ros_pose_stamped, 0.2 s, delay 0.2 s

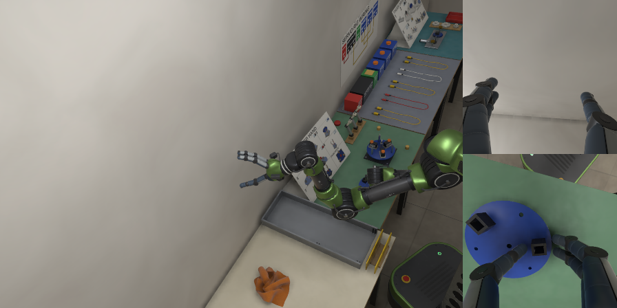R 433 155 826, 0 0 -100, -68 73 0, 39, tips 0 -29 145, 12 28 147, -12 28 147. L 451 812 1509, 55 83 12, -4 17 -98, 126, tips 0 75 145, 12 -74 147, -12 -74 146. Base. Camera -433 1137 2592, 66 -22 -72, -50 -84 -20
right_pose: {position: {x: 0.4329, y: 0.1553, z: 0.8263}, orientation: {x: 0.368, y: -0.930, z: 0.000, w: 0.001}}
right_gripper: {position: 0.0394}
right_thumb: {thumb_x: 0.0000, thumb_y: -0.0287, thumb_z: 0.1454}
right_index: {index_x: 0.0115, index_y: 0.0276, index_z: 0.1468}
right_middle: {middle_x: -0.0115, middle_y: 0.0280, middle_z: 0.1466}
left_pose: {position: {x: 0.4514, y: 0.8121, z: 1.5085}, orientation: {x: -0.620, y: 0.231, z: -0.168, w: 0.731}}
left_gripper: {position: 0.1261}
left_thumb: {thumb_x: 0.0000, thumb_y: 0.0752, thumb_z: 0.1454}
left_index: {index_x: 0.0115, index_y: -0.0736, index_z: 0.1467}
left_middle: {middle_x: -0.0115, middle_y: -0.0737, middle_z: 0.1463}
base: {forward: 0.0000, left: 0.0000, turn_left: 0.000}

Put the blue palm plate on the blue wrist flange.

right_pose: {position: {x: 0.4330, y: 0.1565, z: 0.8245}, orientation: {x: 0.368, y: -0.930, z: 0.000, w: 0.000}}
right_gripper: {position: 0.0379}
right_thumb: {thumb_x: 0.0000, thumb_y: -0.0268, thumb_z: 0.1454}
right_index: {index_x: 0.0115, index_y: 0.0252, index_z: 0.1467}
right_middle: {middle_x: -0.0115, middle_y: 0.0261, middle_z: 0.1466}
left_pose: {position: {x: 0.4514, y: 0.8120, z: 1.5086}, orientation: {x: -0.620, y: 0.231, z: -0.168, w: 0.731}}
left_index: {index_x: 0.0115, index_y: -0.0741, index_z: 0.1465}
left_middle: {middle_x: -0.0115, middle_y: -0.0746, middle_z: 0.1463}
base: {forward: -0.0001, left: 0.0001, turn_left: 0.000}
